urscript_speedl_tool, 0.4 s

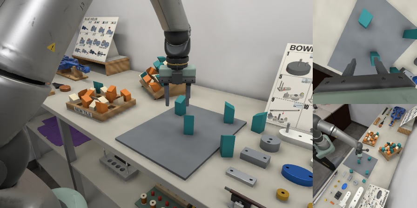R 58 292 663, 0 100 0, 100 0 -10, 54. Base. Camera 406, -2 41 91, 100 4 0

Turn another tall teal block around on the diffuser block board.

speedl(in_tool([-0.043, 0.087, 0.028, 0.00, -0.01, 0.23]), a=5)
rq_move(130)
set_base([0.000, 0.000, 0.000])
